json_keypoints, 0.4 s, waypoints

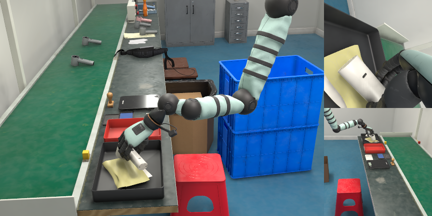R 564 182 79, 25 -35 -90, 83 56 1, 32, tips 15 23 124, 23 70 125, 5 70 125, -13 68 121, -33 69 109. Base. Camera 479 1341 792, -2 -91 -42, -100 4 -4
{"arm": {"points": [533.6, 224.8, 187.0, 542.1, 167.6, 78.7, 585.4, 197.2, 79.2], "thumb": [14.7, 22.8, 124.4], "index": [22.5, 70.1, 125.3], "middle": [5.0, 70.5, 125.4], "ring": [-12.7, 68.0, 121.0], "little": [-32.6, 68.7, 109.1]}, "base": [0.0, 0.0, 0.000]}

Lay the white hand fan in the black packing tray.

{"arm": {"points": [533.4, 219.2, 180.0, 534.2, 165.9, 70.8, 569.3, 179.7, 70.8], "thumb": [17.8, 52.6, 115.2], "index": [21.6, 54.3, 120.9], "middle": [5.0, 60.6, 122.2], "ring": [-12.7, 66.0, 121.0], "little": [-32.6, 67.7, 109.1]}}
